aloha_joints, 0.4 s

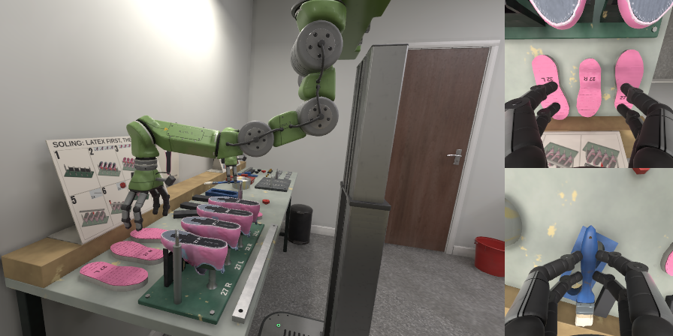R joints 18 -5 63 33 36 -116 -93, 487 -345 900, -9 -2 -100, -40 92 2, 17, tips 18 -16 146, 18 17 146, -18 12 146, -18 -18 145. L joints 15 -6 61 41 41 -119 -66, 517 312 931, 0 0 -100, 3 100 0, 93, tips 18 55 146, 18 -54 146, -18 -54 146, -18 55 146. Torso joints 828. Base. Camera 64 866 1219, 24 -95 -18, -97 -25 5
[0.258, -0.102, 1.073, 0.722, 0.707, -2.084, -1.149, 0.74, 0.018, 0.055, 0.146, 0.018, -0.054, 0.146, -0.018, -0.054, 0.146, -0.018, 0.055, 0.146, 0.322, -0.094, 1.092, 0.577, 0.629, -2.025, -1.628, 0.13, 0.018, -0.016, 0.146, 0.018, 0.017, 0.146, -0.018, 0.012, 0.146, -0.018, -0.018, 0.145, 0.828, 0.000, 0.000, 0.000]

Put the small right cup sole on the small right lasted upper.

[0.259, -0.099, 1.072, 0.720, 0.709, -2.086, -1.157, 0.74, 0.018, 0.055, 0.146, 0.018, -0.055, 0.146, -0.018, -0.055, 0.146, -0.018, 0.055, 0.146, 0.531, 0.125, 0.857, 0.495, 0.552, -1.787, -1.655, 0.02, 0.018, 0.013, 0.130, 0.019, -0.022, 0.122, -0.017, -0.026, 0.122, -0.017, 0.018, 0.126, 0.828, 0.000, 0.000, 0.000]
